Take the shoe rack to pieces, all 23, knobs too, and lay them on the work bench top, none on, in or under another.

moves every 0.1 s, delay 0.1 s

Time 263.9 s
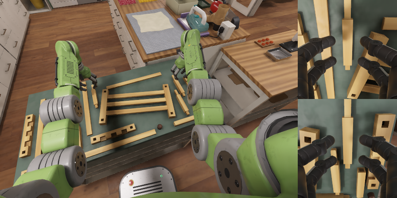C557 R546653401500600501594500533036t519474646i518526647m482526647r482474647e544594322 L407653379499600502594500533035t519526647i518474646m482474646r482526647e428594303

R500481500 L500482499
L500493499
hold
R500499498
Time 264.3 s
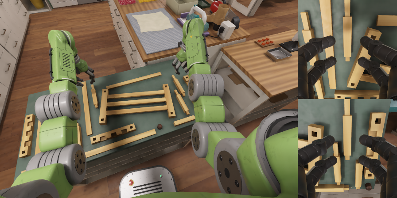C557 R546646401500600501594500533036t519474646i518526647m482526647r482474647e544592323 L407646379500600501594500533035t519526647i518474646m482474646r482526647e428592304

hold
hold
R500499498
L501499498
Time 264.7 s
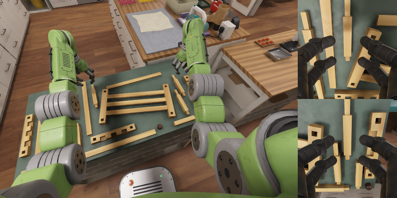C557 R546646401500600501594500533036t519474646i518526647m482526647r482474647e544592323 L407646379500600501594500533035t519526647i518474646m482474646r482526647e428592304

R500499498
L500499498
hold
hold
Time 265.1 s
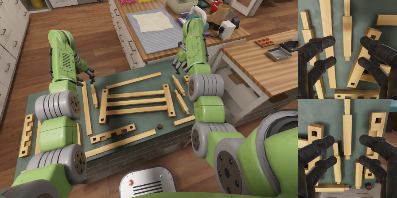C557 R546646400500600501594500533036t519474646i518526647m482526647r482474647e544592323 L407646379500600501594500533035t519526647i518474646m482474646r482526647e428592304

hold
hold
hold
hold
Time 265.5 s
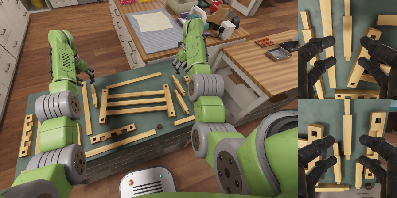C557 R546646400500600501594500533036t519474646i518526647m482526647r482474647e544592323 L407646379500600501594500533035t519526647i518474646m482474646r482526647e428592304

done
